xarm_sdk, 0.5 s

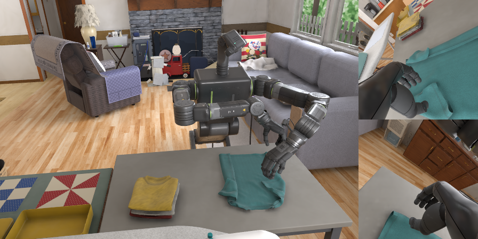R 395 171 884, 0 -1 -100, 9 100 -1, 30, tips 15 24 125, 21 69 125, 4 69 125, -12 70 122, -28 72 109. L 598 94 875, 0 -3 -100, -19 98 -3, 44, tips 15 -18 124, 21 -76 125, 4 -76 125, -13 -77 121, -27 -79 110. Base. Camera 1477 -327 1547, -90 6 -42, 8 100 -4
right.set_servo_cartesian([394.8, 171.1, 883.9, -179.3, -0.1, 175.0])
right.set_gripper_position(265)
right.move_thumb(14.7, 24.1, 124.5)
right.move_index(20.9, 68.9, 125.3)
right.move_middle(4.0, 69.1, 125.2)
right.move_ring(-12.3, 69.8, 121.6)
right.move_little(-27.6, 72.0, 109.0)
left.set_servo_cartesian([598.3, 94.2, 874.7, -178.3, -0.2, -169.1])
left.set_gripper_position(386)
left.move_thumb(14.7, -17.7, 124.2)
left.move_index(20.8, -76.1, 125.4)
left.move_middle(3.9, -76.3, 124.9)
left.move_ring(-12.5, -76.6, 121.4)
left.move_little(-27.4, -78.7, 109.6)
base.move(0.0, 0.0, 0.0)

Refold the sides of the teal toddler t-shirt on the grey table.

right.set_servo_cartesian([394.9, 171.8, 841.0, -179.6, 0.0, 175.0])
right.set_gripper_position(260)
right.move_thumb(14.6, 24.5, 124.8)
right.move_index(20.9, 69.0, 125.3)
right.move_middle(3.7, 68.4, 125.2)
right.move_ring(-12.4, 69.8, 121.7)
right.move_little(-27.5, 71.9, 109.0)
left.set_servo_cartesian([598.0, 94.1, 844.5, -178.4, -0.2, -169.3])
left.set_gripper_position(388)
left.move_thumb(14.8, -17.4, 124.2)
left.move_index(20.7, -76.7, 125.4)
left.move_middle(3.9, -76.4, 124.8)
left.move_ring(-12.5, -76.7, 121.4)
left.move_little(-27.4, -78.9, 109.5)
base.move(-0.1, 0.0, 0.0)
